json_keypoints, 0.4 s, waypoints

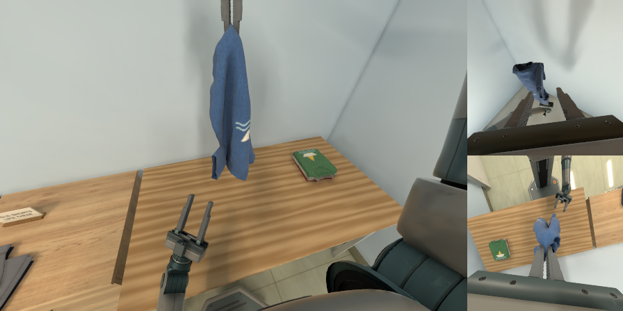R 543 -150 737, 0 0 -100, 42 91 0, 7. L 422 -1 325, 58 -49 64, 64 77 1, 60. Base. Head -17 43. Camera 132 -26 786, 70 -22 -68, -30 -95 0
{"right": {"points": [543.2, -150.3, 857.3, 537.8, -162.7, 737.3, 549.1, -138.1, 737.3]}, "left": {"points": [352.0, 58.1, 247.5, 447.7, 29.4, 325.1, 396.5, -32.0, 324.4]}, "base": [0.0, 0.0, 0.000], "head": [-0.301, 0.751]}

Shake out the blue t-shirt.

{"right": {"points": [544.4, -149.6, 857.6, 539.1, -161.3, 737.6, 549.9, -138.1, 737.6]}, "left": {"points": [352.2, 57.8, 247.9, 448.3, 29.3, 325.1, 396.9, -32.0, 325.0]}}
